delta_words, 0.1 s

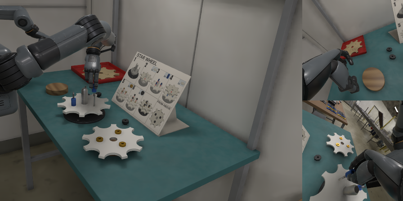R -214 510 1258, 0 100 -1, 3 -1 -100, 13, tips 17 32 124, 25 60 124, 6 62 125, -14 43 56. L -515 471 1536, 12 99 -7, -53 1 -85, 21, tips 17 -20 108, 26 -72 109, 6 -44 74, -13 -40 66. Base. Camera 1539, 4 41 91, 100 -9 0

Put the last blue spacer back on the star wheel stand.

R down 8 close 13t501513496i500495498m500492496r500500500 L right 0t500500500i500500500m500499499r500500500 B500500500
